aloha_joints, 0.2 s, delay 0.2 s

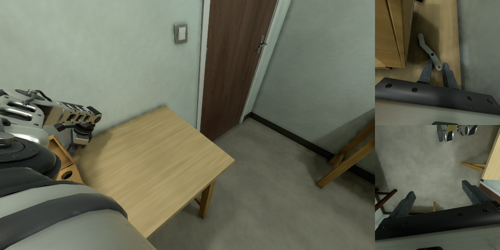R joints 153 64 -110 109 -51 115 -130, 302 -296 466, 0 0 -100, 0 100 0, 110. L joints 46 75 -95 47 80 -78 -42, 143 715 16, -65 27 -71, 38 92 0, 24. Torso joints 459. Base. Head 34 42. Camera 109 47 539, 62 42 -66, 57 -82 0
[0.798, 1.317, -1.659, 0.827, 1.397, -1.354, -0.739, 0.22, 2.663, 1.110, -1.923, 1.910, -0.894, 2.007, -2.273, 1.00, 0.459, 0.000, 0.000, 0.000, 0.601, 0.726]

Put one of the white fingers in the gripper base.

[0.796, 1.320, -1.659, 0.833, 1.393, -1.348, -0.739, 0.13, 2.663, 1.109, -1.923, 1.910, -0.893, 2.007, -2.273, 1.00, 0.459, 0.000, 0.000, 0.000, 0.601, 0.724]
